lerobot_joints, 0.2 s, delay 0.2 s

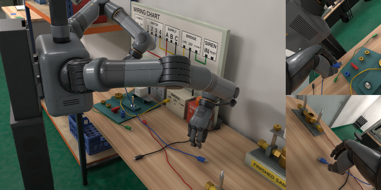R joints 92 61 -113 77 -72 98 -3, 500 -304 74, 2 -4 -100, -87 -49 0, 25, tips 17 26 124, 25 68 125, 6 68 125, -13 40 66. L joints 109 66 -110 118 -40 80 58, 310 92 187, 1 -1 -100, 100 9 1, 10, tips 16 -32 123, 24 -58 125, 6 -60 124, -13 -41 58. Torso joints 593. Base. Camera -60 -1092 747, 33 83 -45, 93 -36 2
{"right_j1.pos": 91.7, "right_j2.pos": 60.7, "right_j3.pos": -112.5, "right_j4.pos": 76.7, "right_j5.pos": -71.5, "right_j6.pos": 98.2, "right_j7.pos": -2.5, "right_grip.pos": 27, "right_thumb_x.pos": 16.5, "right_thumb_y.pos": 25.8, "right_thumb_z.pos": 123.7, "right_index_x.pos": 25.4, "right_index_y.pos": 67.7, "right_index_z.pos": 124.8, "right_middle_x.pos": 5.6, "right_middle_y.pos": 67.7, "right_middle_z.pos": 124.7, "right_ring_x.pos": -13.1, "right_ring_y.pos": 40.0, "right_ring_z.pos": 66.4, "left_j1.pos": 108.5, "left_j2.pos": 65.9, "left_j3.pos": -110.0, "left_j4.pos": 118.5, "left_j5.pos": -39.8, "left_j6.pos": 79.6, "left_j7.pos": 58.2, "left_grip.pos": 10, "left_thumb_x.pos": 15.8, "left_thumb_y.pos": -32.4, "left_thumb_z.pos": 123.3, "left_index_x.pos": 24.5, "left_index_y.pos": -57.9, "left_index_z.pos": 125.2, "left_middle_x.pos": 5.6, "left_middle_y.pos": -59.5, "left_middle_z.pos": 124.1, "left_ring_x.pos": -13.4, "left_ring_y.pos": -41.4, "left_ring_z.pos": 57.5, "t1.pos": 593.1, "forward.pos": 0.0, "left.pos": 0.0, "turn_left.pos": 0.0}

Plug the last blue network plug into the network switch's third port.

{"right_j1.pos": 90.8, "right_j2.pos": 60.7, "right_j3.pos": -112.0, "right_j4.pos": 76.9, "right_j5.pos": -72.1, "right_j6.pos": 97.7, "right_j7.pos": -2.2, "right_grip.pos": 27, "right_thumb_x.pos": 16.7, "right_thumb_y.pos": 26.1, "right_thumb_z.pos": 123.8, "right_index_x.pos": 25.2, "right_index_y.pos": 66.9, "right_index_z.pos": 124.8, "right_middle_x.pos": 5.6, "right_middle_y.pos": 66.9, "right_middle_z.pos": 124.7, "right_ring_x.pos": -13.1, "right_ring_y.pos": 40.0, "right_ring_z.pos": 66.5, "left_j1.pos": 108.9, "left_j2.pos": 66.7, "left_j3.pos": -109.9, "left_j4.pos": 119.5, "left_j5.pos": -39.7, "left_j6.pos": 80.8, "left_j7.pos": 58.0, "left_grip.pos": 0, "left_thumb_x.pos": 19.8, "left_thumb_y.pos": -49.4, "left_thumb_z.pos": 117.3, "left_index_x.pos": 23.5, "left_index_y.pos": -45.8, "left_index_z.pos": 121.1, "left_middle_x.pos": 5.6, "left_middle_y.pos": -51.5, "left_middle_z.pos": 120.1, "left_ring_x.pos": -13.5, "left_ring_y.pos": -43.1, "left_ring_z.pos": 56.5, "t1.pos": 593.8, "forward.pos": 0.0, "left.pos": 0.0, "turn_left.pos": 0.0}
